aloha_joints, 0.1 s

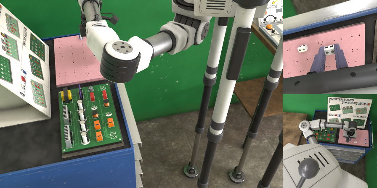R joints -63 101 80 132 -105 -91 -89, 588 -30 1031, 0 0 -100, -32 95 0, 21. Torso joints 689. Base. Camera 308 914 1732, 8 -71 -70, -100 -10 -2
[-1.092, 1.756, 1.389, 2.298, -1.826, -1.580, -1.552, 0.19, 0.689, 0.000, 0.000, 0.000]

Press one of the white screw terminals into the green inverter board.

[-1.188, 1.746, 1.371, 2.331, -1.833, -1.594, -1.491, 0.00, 0.687, 0.000, 0.000, 0.000]
